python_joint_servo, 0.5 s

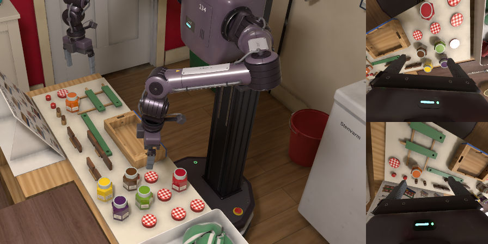R joints 113 56 -124 103 -67 15 111, 476 -270 222, 0 14 -99, -42 90 13, 110. L joints 113 57 -124 104 -68 14 111, 473 272 224, 0 -14 -99, 42 90 -13, 110. Torso joints 771. Base. Camera 1030 1237 1280, -44 -63 -64, -85 53 7
right.servo_j([1.973, 0.978, -2.161, 1.800, -1.175, 0.258, 1.936])
right.gripper.move(0.110)
left.servo_j([1.981, 0.996, -2.161, 1.815, -1.180, 0.251, 1.930])
left.gripper.move(0.110)
torso.move(0.771)
base.move(0.000, 0.000, 0.000)

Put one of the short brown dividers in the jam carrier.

right.servo_j([1.974, 0.981, -2.154, 1.802, -1.183, 0.259, 1.936])
left.servo_j([1.981, 0.999, -2.152, 1.816, -1.189, 0.253, 1.929])
torso.move(0.726)
